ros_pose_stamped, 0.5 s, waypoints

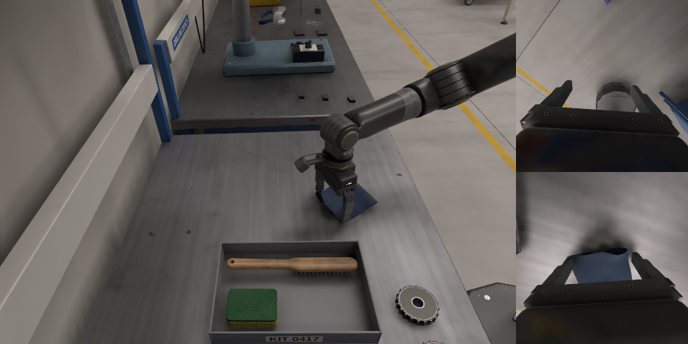R 469 -585 915, 0 0 -100, -37 -93 0, 110. L 641 234 950, 0 0 -100, 0 -100 0, 110. Camera 1010 -242 1547, -50 -57 -65, -72 69 -5
right_pose: {position: {x: 0.4686, y: -0.5846, z: 0.9151}, orientation: {x: -0.982, y: 0.190, z: 0.000, w: 0.002}}
right_gripper: {position: 0.1099}
left_pose: {position: {x: 0.6410, y: 0.2340, z: 0.9500}, orientation: {x: -1.000, y: 0.000, z: 0.001, w: 0.001}}
left_gripper: {position: 0.1100}

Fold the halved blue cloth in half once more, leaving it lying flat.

right_pose: {position: {x: 0.4703, y: -0.5806, z: 0.9125}, orientation: {x: -0.981, y: 0.192, z: 0.001, w: -0.002}}
right_gripper: {position: 0.0979}
left_pose: {position: {x: 0.6412, y: 0.2337, z: 0.9497}, orientation: {x: -1.000, y: 0.000, z: 0.001, w: 0.001}}
